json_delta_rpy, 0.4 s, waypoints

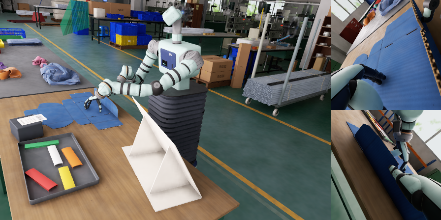R 457 -85 837, 14 5 -99, 91 38 15, 23, tips 47 87 63, 22 118 84, 3 128 84. L 637 10 814, 2 -2 -100, -60 80 -2, 81, tips 13 6 103, 18 -89 104, 3 -90 105. Base. Camera 1076 1373 1462, -54 -74 -40, -83 55 10

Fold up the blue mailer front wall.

{"right": {"position": {"x": 7.2, "y": 0.6, "z": -1.5}, "rotation": {"roll": 0.1, "pitch": -0.2, "yaw": -0.1}, "grip": 0.33, "thumb": {"thumb_x": -0.2, "thumb_y": -0.3, "thumb_z": -0.2}, "index": {"index_x": 0.5, "index_y": 1.9, "index_z": -2.7}, "middle": {"middle_x": 0.0, "middle_y": 4.6, "middle_z": -4.6}}, "left": {"position": {"x": -0.8, "y": 0.6, "z": -4.7}, "rotation": {"roll": 0.2, "pitch": 0.1, "yaw": 0.1}, "thumb": {"thumb_x": 0.1, "thumb_y": 0.3, "thumb_z": 0.3}, "middle": {"middle_x": 2.0, "middle_y": 3.0, "middle_z": 0.0}}, "base": {"forward": -0.3, "left": -0.7, "turn_left": 0.0}}
